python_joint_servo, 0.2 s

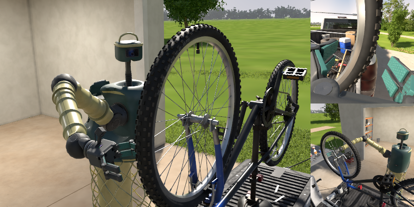R joints 159 50 -19 67 80 -35 73, 839 -902 626, 100 0 0, 0 -97 -26, 100. Torso joints 754. Camera 1442 -1568 1037, -59 77 -25, 80 60 -2
arm.servo_j([2.773, 0.879, -0.330, 1.173, 1.399, -0.610, 1.282])
arm.gripper.move(0.100)
torso.move(0.754)

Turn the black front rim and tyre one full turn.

arm.servo_j([2.770, 0.881, -0.327, 1.170, 1.398, -0.612, 1.275])
